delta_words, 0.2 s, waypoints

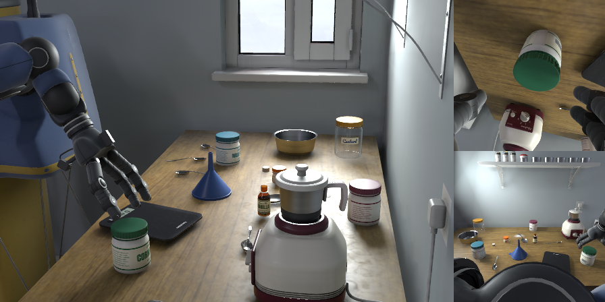R -222 469 1124, 52 81 -26, 20 18 96, 120, tips 0 -72 177, 15 70 178, -15 70 178. Base. Camera 618, -1 30 95, 100 2 0

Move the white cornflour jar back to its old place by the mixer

R left 47 down 7 away 14 tipaway 10 cw 4 tipright 2 close 1t500500500i500500500m500500500 B500500500
